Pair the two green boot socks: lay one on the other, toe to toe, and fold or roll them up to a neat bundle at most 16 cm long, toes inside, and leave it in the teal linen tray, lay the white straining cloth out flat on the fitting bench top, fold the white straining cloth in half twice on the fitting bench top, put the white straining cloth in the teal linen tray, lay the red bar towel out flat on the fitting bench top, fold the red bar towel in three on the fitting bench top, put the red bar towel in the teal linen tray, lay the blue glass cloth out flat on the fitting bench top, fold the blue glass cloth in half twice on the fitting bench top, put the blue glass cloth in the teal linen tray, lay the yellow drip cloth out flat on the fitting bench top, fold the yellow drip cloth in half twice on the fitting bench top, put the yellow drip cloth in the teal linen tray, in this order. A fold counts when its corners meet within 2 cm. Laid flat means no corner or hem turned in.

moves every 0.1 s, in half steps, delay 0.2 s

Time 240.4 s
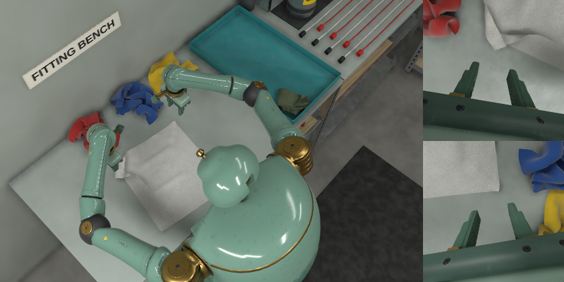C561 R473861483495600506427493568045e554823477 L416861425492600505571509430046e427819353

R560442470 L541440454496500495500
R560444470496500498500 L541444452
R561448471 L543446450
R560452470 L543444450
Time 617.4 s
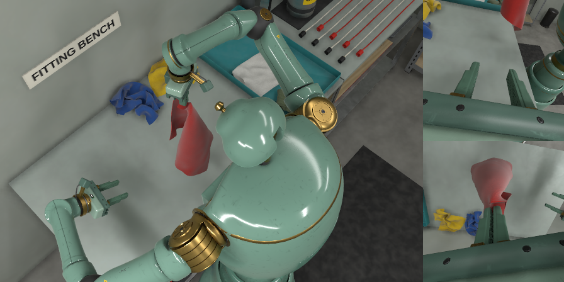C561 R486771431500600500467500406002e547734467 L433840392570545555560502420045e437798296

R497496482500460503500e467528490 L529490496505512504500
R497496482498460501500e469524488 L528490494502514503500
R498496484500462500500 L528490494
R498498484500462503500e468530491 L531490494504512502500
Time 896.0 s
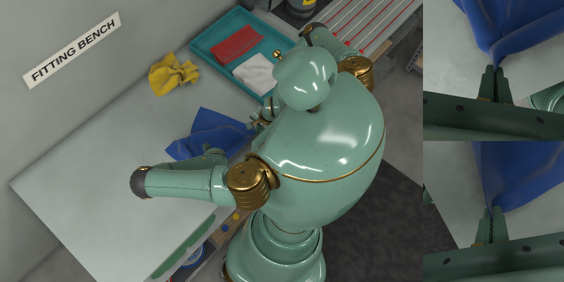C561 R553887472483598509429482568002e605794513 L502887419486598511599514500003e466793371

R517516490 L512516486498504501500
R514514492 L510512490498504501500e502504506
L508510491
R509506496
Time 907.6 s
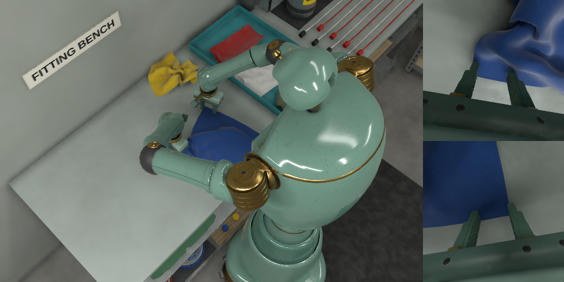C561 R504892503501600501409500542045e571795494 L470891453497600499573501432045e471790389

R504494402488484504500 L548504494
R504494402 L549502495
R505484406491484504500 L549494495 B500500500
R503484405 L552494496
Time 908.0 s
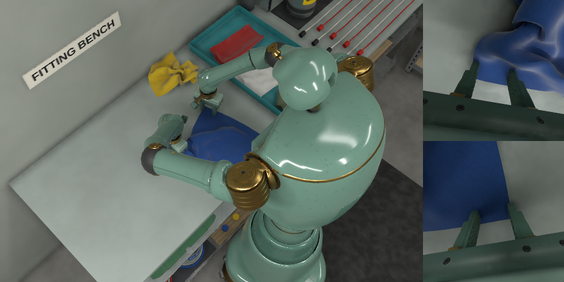C561 R504894502500600500410500543045e571797493 L470894453498600500573501432045e472792389

L552494499
L552494496501510494500
hold
R503486408
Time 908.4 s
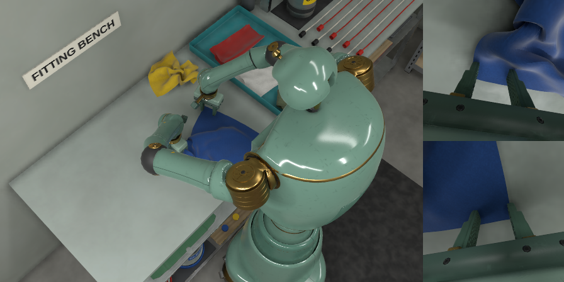C561 R504893502500600501410499543045e571796494 L470893453498600499573501432045e472792390

hold
R502486406487482502500
L550496497
R502488403
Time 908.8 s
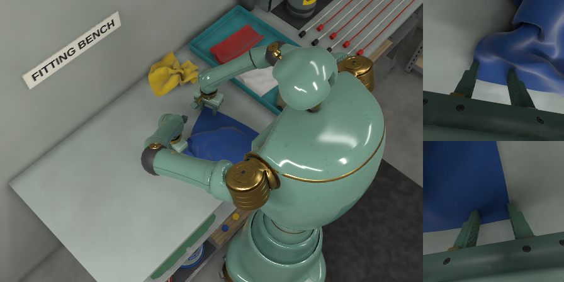C561 R504893502500600501410499543045e571796494 L470893453498600500573501431045e472792389

R501490402 L552496496
R503492400488484501500 L554498495
hold
R504490399488482504497 L552498496501510494497
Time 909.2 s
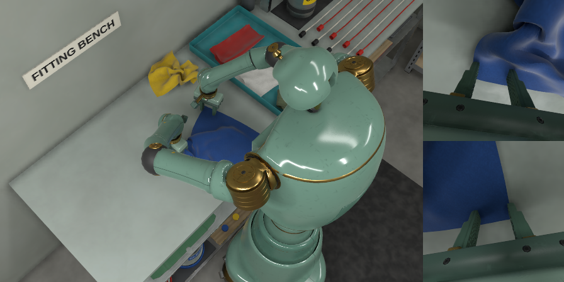C561 R504894503500600501410499543045e571797493 L470893453498600500573502432045e472792390

L552500496
R503490398488482501497 L552500496501510494497
L552498496
R501490399488482504497 L552498496501510494497
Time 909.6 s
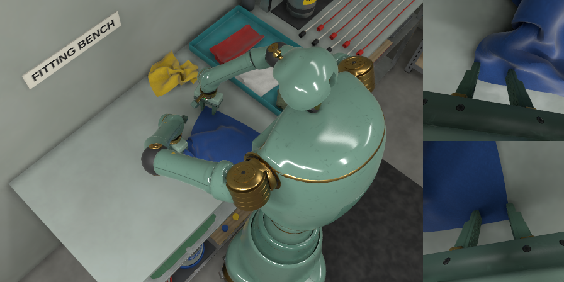C561 R504894503499600501410499543042e571797493 L470894453498600500573502431042e472792389

R503488398488482504500
R503490398487484502497 L552498496499510496497
hold
R502490396490482503500
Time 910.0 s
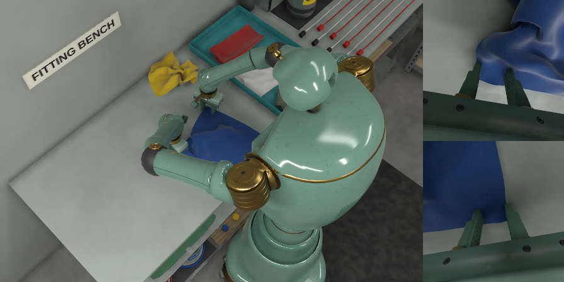C561 R504894503500600501410499543036e571797493 L470894453498600500573502431037e472792389

hold
R502488396
hold
hold
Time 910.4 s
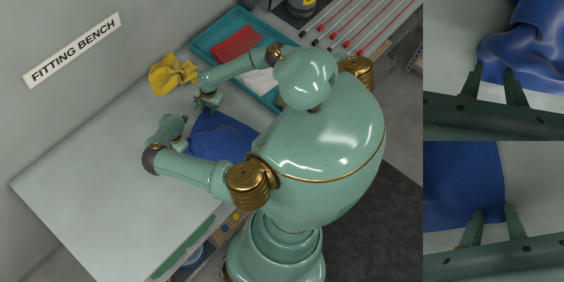C561 R504894503500600501410499543033e571797493 L470894453497600500572502431034e472792390

R503490398
hold
hold
L552500496
hold
L552498496
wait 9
L552500496
hold
L552498496
hold
hold
hold
hold
hold
hold
hold
hold
L552500496
hold
hold
L554498495
hold
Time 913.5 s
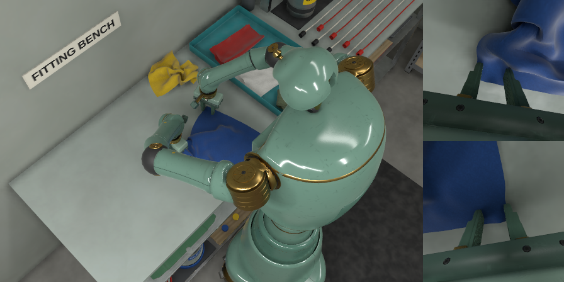C561 R504894503500600501410499543033e571797493 L470894453497600500573502431034e472792390

hold
hold
L552498496500508493500
hold
L552500496
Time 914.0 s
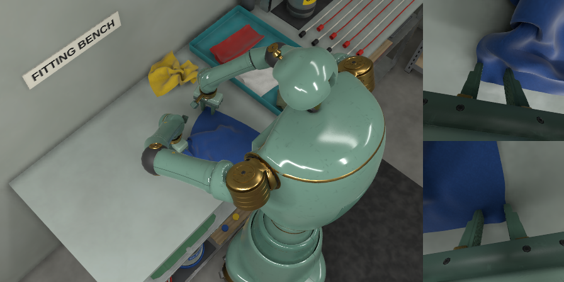C561 R504894503500600501410500543033e571797493 L470893453497600500572502431034e472792390

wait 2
L556498495
hold
R502490396
hold
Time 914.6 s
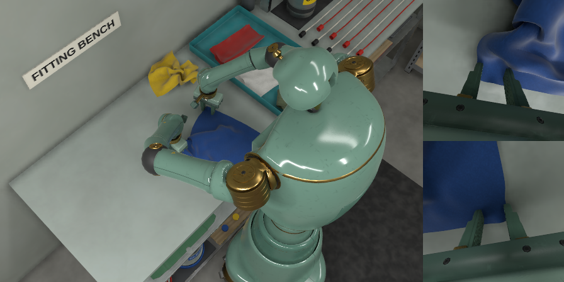C561 R504894503500600501410499543033e571797493 L470894453498600500573502432034e472792390

hold
R502490396487482502497 L556500495501510494497
hold
R502490396487484502497 L555498496501510494497
hold
R503490395488482504497 L554498495500510493497
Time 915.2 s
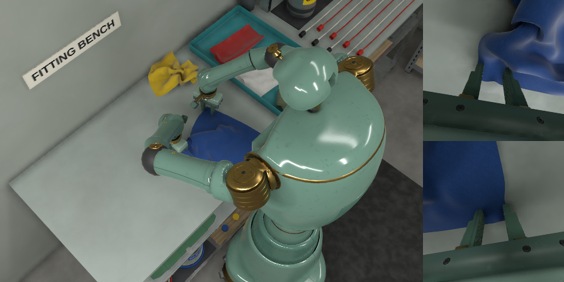C561 R504894503500600501410500543031e570797493 L470894453497600500573502432031e472792390

R503490395
R503490395487482502497 L553500497501510494497
hold
L555498496
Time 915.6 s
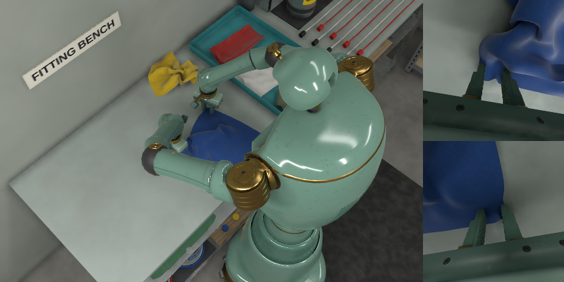C561 R504894503500600501410499543025e571797493 L470894453498600500573502431026e472792389

R502488396
hold
R503490395
hold
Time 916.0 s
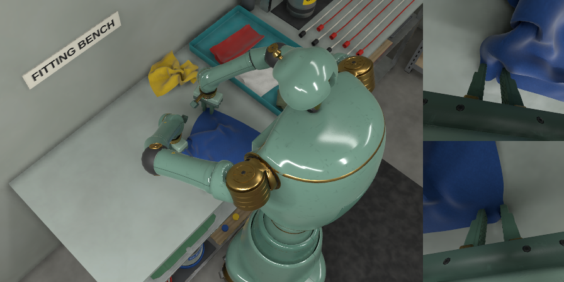C561 R504894503500600500410500543023e570797493 L470893454497600500573502431023e472792390

hold
hold
hold
R502488396 L555500496
hold
R502490396
L555498496
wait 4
R503488395
hold
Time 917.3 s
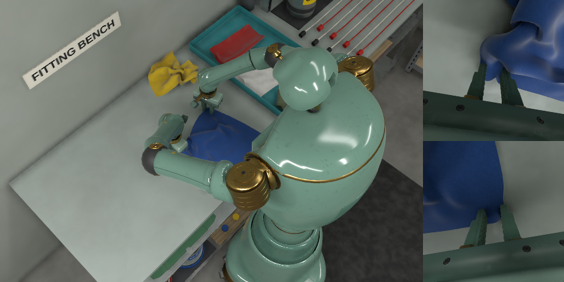C561 R504894503500600500410500543023e570797493 L470893454497600500573502431023e472792390

hold
R502490396
hold
hold
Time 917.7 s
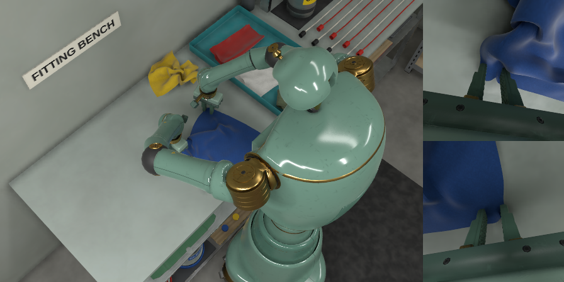C561 R504894503500600500410500543022e571797493 L470893454497600500573502431023e472792390

L554500495
hold
R503488395
L555498496
hold
R502490396
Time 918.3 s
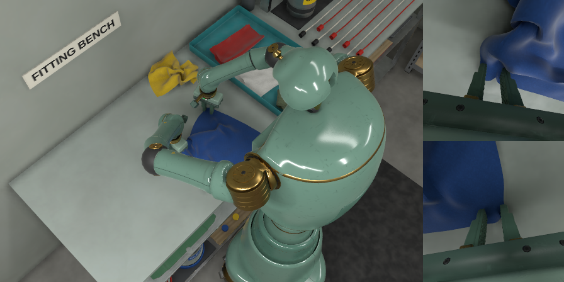C561 R504894503500600500410500543022e571797493 L470894454497600500573502431023e472792390

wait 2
L554500495
hold
R502488393
L554498495
hold
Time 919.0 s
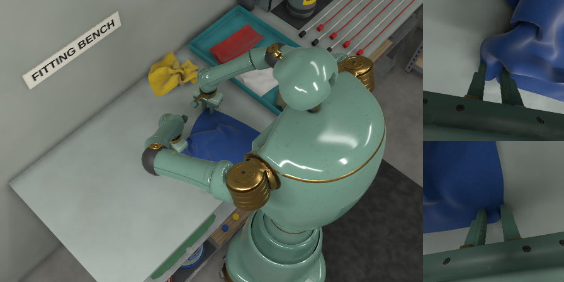C561 R504894503500600500410500543023e570797493 L470894454497600500573502431023e472792390

R502490396
hold
L555500496
R503488395
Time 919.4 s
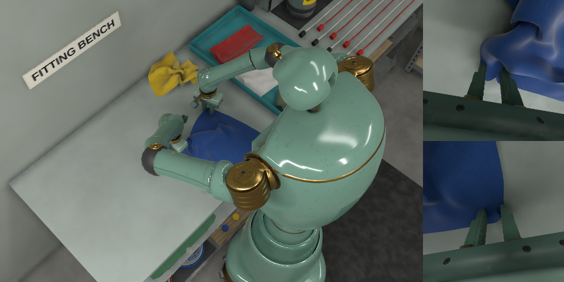C561 R504894503500600500410500543023e570797493 L470893453498600500573502431023e472792389

hold
L554498495
R502490396
hold
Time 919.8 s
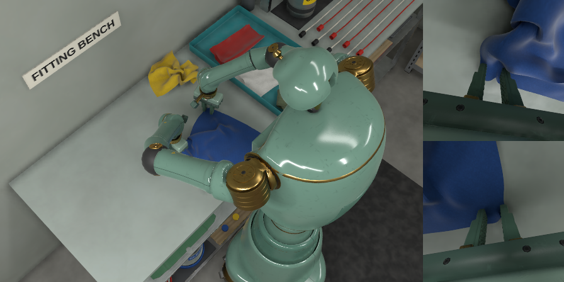C561 R504894503500600500410500543022e571797493 L470894454497600500573502431023e472792390

hold
R502488396
L554500495
hold
R502490396
R502490396490482503497 L555498496500510493497
hold
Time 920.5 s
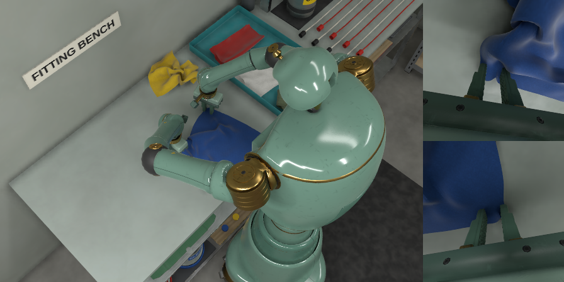C561 R504894503500600500410500543022e571797493 L470894454497600500573502431023e472792389

R501488394487482502497
hold
hold
R503490395 L556500495501510494497
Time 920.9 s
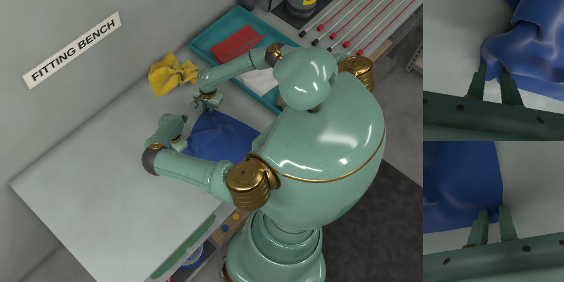C561 R504894503500600501410500543017e570797493 L470894454498600500573502431023e472792390

hold
L556498495
R502488396488482504497 L555498496500510493497
hold
